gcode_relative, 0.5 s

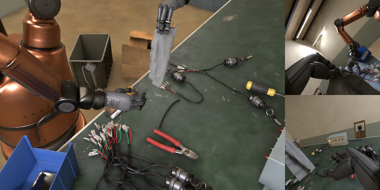R 504 114 151, 0 91 -40, 100 0 -1, 24, tips 13 21 104, 18 58 106, 3 58 105, -10 58 102. L 489 257 294, 8 -60 -80, -12 79 -60, 0, tips 11 -32 105, 15 -44 106, 4 -42 106, -10 -38 102. Camera 933 -371 755, -47 55 -69, 79 61 -5

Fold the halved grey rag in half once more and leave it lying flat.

T1 G91 G1 X2.8 Y10.6 Z-0.2 A1.0 B-0.1 C-0.1 S24.3
T2 G91 G1 X-2.9 Y-3.9 Z-0.3 A1.2 B0.5 C15.8 S0.0
